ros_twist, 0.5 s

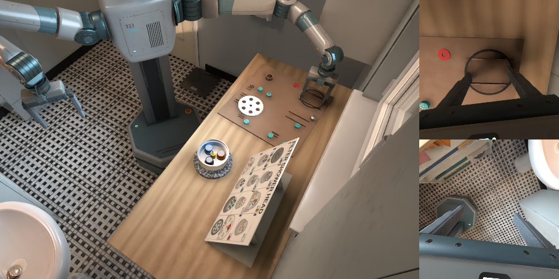R 447 -403 251, 0 0 -100, 0 -100 0, 128. L 542 706 31, 0 -1 -100, 74 67 0, 92. Base. Camera 1245 -96 1088, -52 18 -84, 35 94 -1

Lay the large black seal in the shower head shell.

right_twist: {linear: {x: 0.000, y: -0.001, z: 0.000}, angular: {x: 0.00, y: 0.00, z: 0.00}}
right_gripper: {position: 0.128}
left_twist: {linear: {x: 0.012, y: -0.046, z: 0.067}, angular: {x: 0.00, y: 0.00, z: 0.00}}
left_gripper: {position: 0.095}
cmd_vel: {linear: {x: 0.000, y: 0.000}, angular: {z: 0.000}}
